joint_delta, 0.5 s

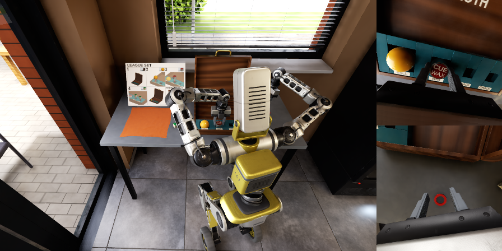R joints 130 73 -110 101 -65 100 -62, 387 -344 97, -1 20 -98, 100 5 0, 51. L joints 128 14 -108 109 -56 73 -114, 333 -3 52, 1 -1 -100, -32 -95 0, 42. Torso joints 221. Base. Camera -440 428 860, 69 -21 -69, -29 -96 -1

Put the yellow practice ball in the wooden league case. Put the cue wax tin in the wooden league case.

L494495497493500503497490
